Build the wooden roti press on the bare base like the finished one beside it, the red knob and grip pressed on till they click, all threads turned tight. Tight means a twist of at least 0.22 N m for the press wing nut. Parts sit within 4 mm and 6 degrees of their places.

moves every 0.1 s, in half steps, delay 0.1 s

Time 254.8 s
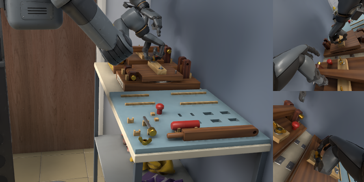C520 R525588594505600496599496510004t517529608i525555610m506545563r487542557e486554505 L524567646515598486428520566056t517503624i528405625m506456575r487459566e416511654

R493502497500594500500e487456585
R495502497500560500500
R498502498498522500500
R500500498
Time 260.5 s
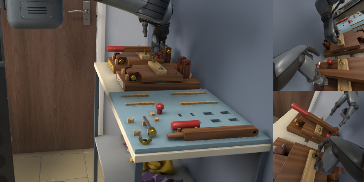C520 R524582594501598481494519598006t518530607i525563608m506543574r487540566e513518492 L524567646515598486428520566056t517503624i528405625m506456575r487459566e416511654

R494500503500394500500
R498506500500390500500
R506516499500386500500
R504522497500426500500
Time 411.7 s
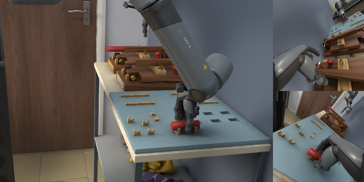C520 R540601462498600500475500597028t517524623i526570624m506567625r487540566e491491430 L524566646515598486428520566056t517503624i528405625m506456575r487459566e419500651

Rt500504500i500496500m500500499
Rt500499500i500496500
Ri500496500
Rt501515496i500494498m500491497r500500499
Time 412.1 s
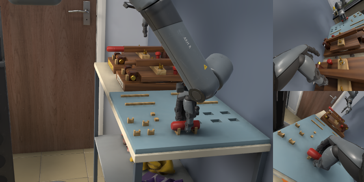C520 R540601462498600500475500597026t517524624i525567625m506567625r487540566e491491430 L524567646515598486428520566056t517503624i528405625m506456575r487459566e419500651

Rt503531489i499486495m500484494r500500497
Rt505542481i498481492m500479491
Rt505540482r500500497
Ri498481493r500500497
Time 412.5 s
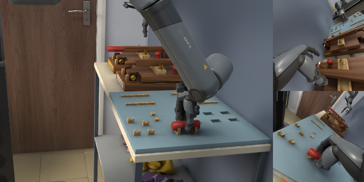C520 R540601462498600500475500597021t516527623i525565624m506565624r487540564e491491430 L524567646515598486428520566056t517503624i528405625m506456575r487459566e419500651

R500496500t506539482
R500480500r500500497
R498462502
R479452520r500501497
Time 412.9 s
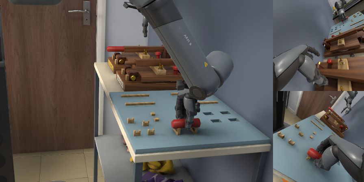C520 R540598462498600500476500597021t516528623i525565624m506565624r487540560e490489429 L524567646515598486428520566056t517503624i528405625m506456575r487459566e419500651

R456456540
R431470562
R415484575r500501498
R408492580
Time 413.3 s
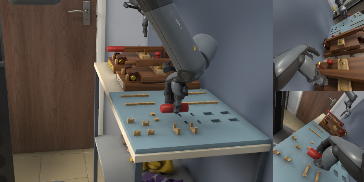C520 R529590472499600499475500597021t516528623i525565624m506565624r487541558e486480425 L524566646515598486428520566056t517503624i528405625m506456575r487459566e419500651

R408494582
R408496582
R408496582
R408494584
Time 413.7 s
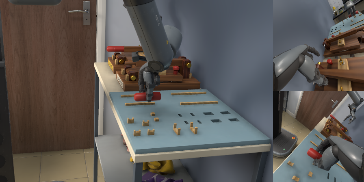C520 R509589490499600499475500597021t516528623i525565624m506565624r487542556e482475423 L524567646515598486428520566056t517503624i528405625m506456575r487459566e419500651

R413492587
R420494592e529514520
R431494600e553516540
R447494612e578516566 Le500498500
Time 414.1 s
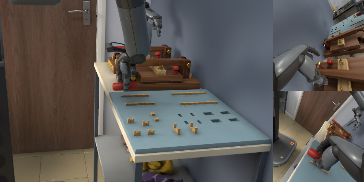C520 R490587509499600500475500597021t516528623i525565624m506565624r487542556e485477425 L524566645515598486428520566056t517503624i528405625m506456575r487459566e419500651

R459494620502498502500e598504602 Le500502500
R467492623e606480639
R477490623e595462671
R479492623e570460683
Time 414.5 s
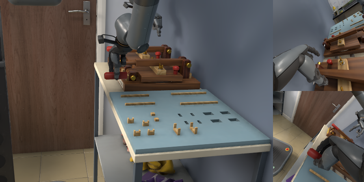C520 R482586534498600500474499597021t516528623i525565624m506565624r487542556e505477447 L524567646515598486428520566056t517503624i528405625m506456575r487459566e419501651

R477492621
R477492611
R481492598500500500500
R492494574t507539482r500501500
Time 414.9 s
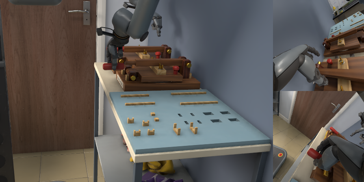C520 R477585559498600499474500597021t516528623i525565624m506565624r487542556e516470483 L524567646515598486428520566056t517503624i528405625m506456575r487459566e419500651

R500496549
R504498524
hold
hold
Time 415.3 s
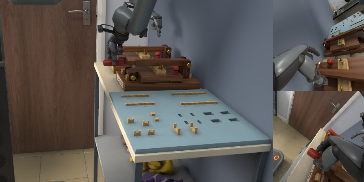C520 R477584568498600499474500597021t517527623i525565624m506565624r486543556e515469495 L524567646515598486428520566056t517503624i528405625m506456575r487459566e419500651

hold
hold
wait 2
R500500500500498500500
R502500502500494500500
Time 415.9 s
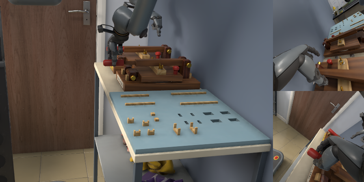C520 R477584568498600500474500597021t517527623i525565624m506565624r486543556e515470494 L524567646515598486428520566056t517503624i528405625m506456575r487459566e419500651

R507498503500494500500
R509498503
R511500502
R511500502
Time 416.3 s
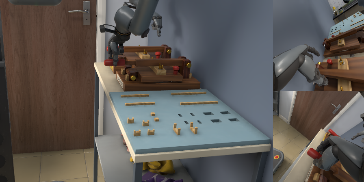C520 R478584568498600499471500596021t517527623i525565624m506565624r486543556e515471492 L524567646515598486428520566056t517503624i528405625m506456575r487459566e419500651

R511500502
R509500503
R511500502
R511500502
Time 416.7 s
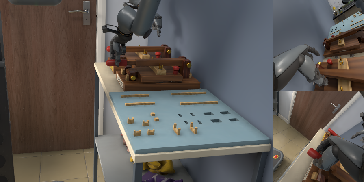C520 R481584569498600500471500596021t517527623i525565624m506565624r486543556e516473491 L524567646515598486428520566056t517503624i528405625m506456575r487459566e419500651

R511498502
R509498503
R509500503
R511500502
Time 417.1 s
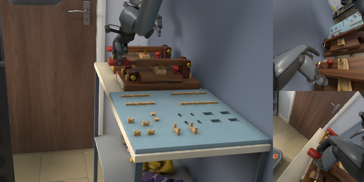C520 R483584569498600500471500596021t517527623i525565624m506565624r486543556e516474489 L524567646515598486428520566056t517503624i528405625m506456575r487459566e419500651

R511500502
R511500502
R511498502
R511498502
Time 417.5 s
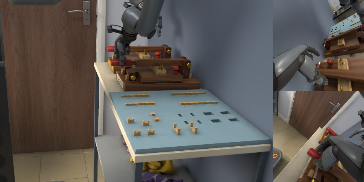C520 R485585570498600500471500596021t517527623i525565624m506565624r486543556e516475488 L524567646515598486428520566056t517503624i528405625m506456575r487459566e419500651

R509500503
R509500503
R511500502
R511500502
